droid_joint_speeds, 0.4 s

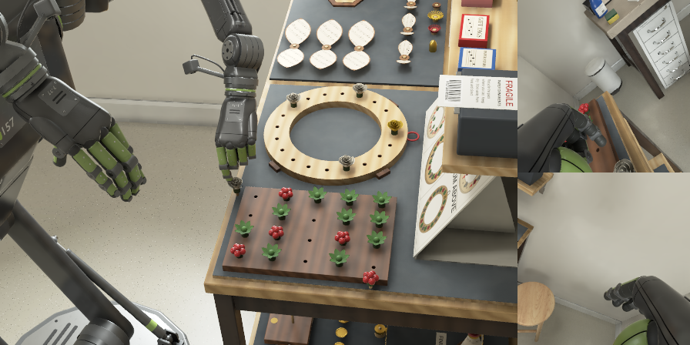R joints 105 45 -51 102 -101 115 -130, 446 -228 499, 0 0 -100, 100 0 0, 96, tips 15 -12 123, 21 106 124, 4 106 125, -13 107 122, -28 104 102. L joints 74 74 -98 117 106 -40 -48, 363 217 91, 1 -6 -100, -24 97 -6, 30, tips 15 -16 124, 15 -78 125, 7 -44 74, -9 -40 66, -21 -39 60. Torso joints 452. Base. Camera 1036 -837 1217, -37 63 -68, 90 43 -9

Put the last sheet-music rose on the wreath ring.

[0.00, 0.00, 0.00, 0.00, 0.00, 0.00, 0.00, 0.00, 0.000, 0.000, 0.000, 0.000, 0.000, 0.000, 0.000, 0.000, 0.000, 0.000, 0.000, 0.000, 0.000, 0.000, 0.000, -0.23, -0.11, -0.07, -0.14, -0.10, 0.26, -0.05, 0.68, 0.000, 0.000, 0.000, 0.000, 0.000, 0.000, 0.000, 0.000, 0.000, 0.000, 0.000, 0.000, 0.000, 0.000, 0.000, 0.000, 0.000, 0.000, 0.000]
